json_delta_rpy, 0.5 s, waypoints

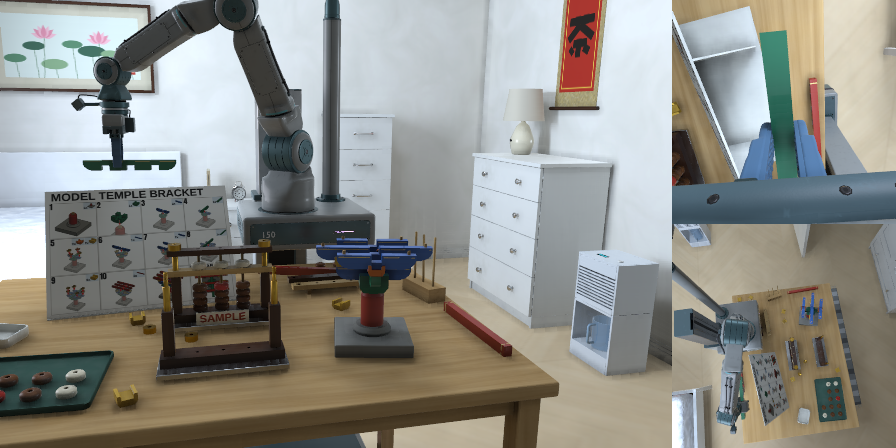R 46 -435 1084, -1 -1 -100, -100 1 1, 17. Base. Camera 1556 -215 1217, -95 22 -20, 23 97 1

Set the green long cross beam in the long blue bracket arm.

{"arm": {"position": {"x": 176.4, "y": 78.5, "z": 7.2}, "rotation": {"roll": 0.2, "pitch": -0.2, "yaw": 16.4}, "grip": 0.09}}
